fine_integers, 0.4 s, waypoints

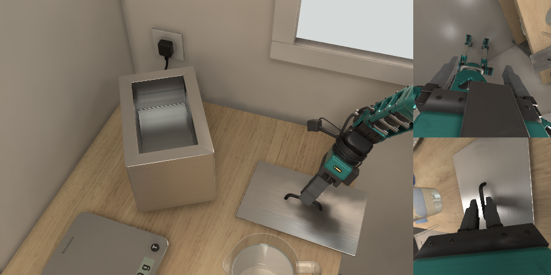R 306 -492 37, 60 1 -80, -64 -60 -48, 18. L 345 -32 319, 0 0 -100, 0 -100 0, 94. Camera 708 -78 866, -25 -61 -76, -91 42 -3
30579,-49247,3734,-24490,12202,-8027,1773,34534,-3207,31914,31406,23,7,9400

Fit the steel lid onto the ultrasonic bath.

31025,-49232,3134,-24492,12208,-8043,1687,34542,-3194,31905,31411,29,-2,9400
